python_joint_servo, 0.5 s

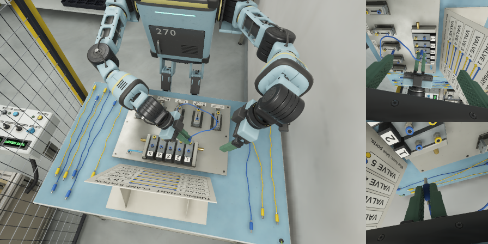R joints 95 5 -83 62 98 -52 -32, 582 123 167, 10 66 -75, -99 16 1, 11. L joints 119 26 -86 39 112 -103 -87, 624 259 347, -9 -36 -93, 97 -25 1, 110. Torso joints 471. Base. Camera 945 153 911, -51 -7 -86, -15 99 1
right.servo_j([1.664, 0.087, -1.456, 1.075, 1.703, -0.910, -0.561])
right.gripper.move(0.011)
left.servo_j([2.081, 0.458, -1.505, 0.677, 1.957, -1.791, -1.512])
left.gripper.move(0.110)
torso.move(0.471)
base.move(0.000, 0.000, 0.000)

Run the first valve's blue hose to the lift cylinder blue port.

right.servo_j([1.549, 0.090, -1.445, 1.052, 1.668, -0.807, -0.627])
right.gripper.move(0.000)
left.servo_j([2.080, 0.457, -1.505, 0.676, 1.957, -1.790, -1.511])
